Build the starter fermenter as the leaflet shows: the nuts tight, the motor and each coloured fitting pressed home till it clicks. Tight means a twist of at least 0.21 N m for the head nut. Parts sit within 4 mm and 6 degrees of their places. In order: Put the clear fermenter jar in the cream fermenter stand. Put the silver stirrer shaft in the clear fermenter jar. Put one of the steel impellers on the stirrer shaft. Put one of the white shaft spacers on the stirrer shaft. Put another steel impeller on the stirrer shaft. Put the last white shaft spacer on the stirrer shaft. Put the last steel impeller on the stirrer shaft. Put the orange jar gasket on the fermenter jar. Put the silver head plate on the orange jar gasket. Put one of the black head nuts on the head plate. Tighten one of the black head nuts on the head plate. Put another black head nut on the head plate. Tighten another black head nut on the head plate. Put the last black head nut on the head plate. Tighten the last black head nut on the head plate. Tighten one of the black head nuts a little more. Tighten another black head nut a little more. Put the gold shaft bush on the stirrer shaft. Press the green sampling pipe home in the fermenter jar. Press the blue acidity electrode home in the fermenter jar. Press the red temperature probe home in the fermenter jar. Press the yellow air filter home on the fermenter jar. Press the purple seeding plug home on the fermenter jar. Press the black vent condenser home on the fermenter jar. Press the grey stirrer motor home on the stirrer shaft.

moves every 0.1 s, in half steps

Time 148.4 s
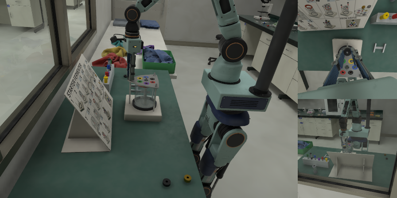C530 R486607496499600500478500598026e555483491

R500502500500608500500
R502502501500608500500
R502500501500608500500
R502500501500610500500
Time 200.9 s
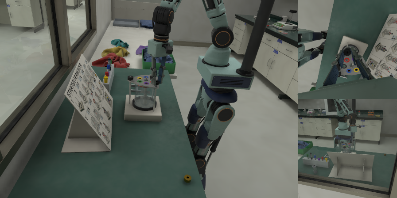C530 R517605481500600500420500440026e556484541

hold
hold
hold
R500504500
R500508500500508500500
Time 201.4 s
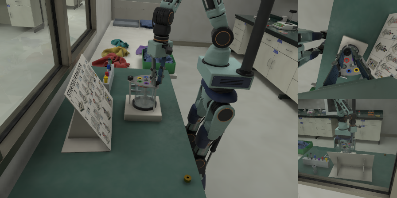C530 R517605481500600500420500440026e556484541

R500506503500546500500
R500502503500586500500
R499502502500606500500
R499502502500612500500
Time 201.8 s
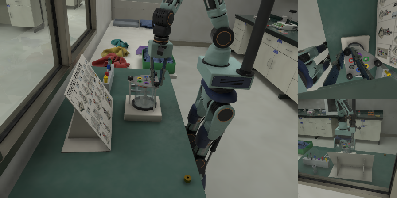C530 R517606481500600500401500489026e559483537

R499502502500612500500
R498502503500612500500
R498502503500612500500
R498502503500612500500
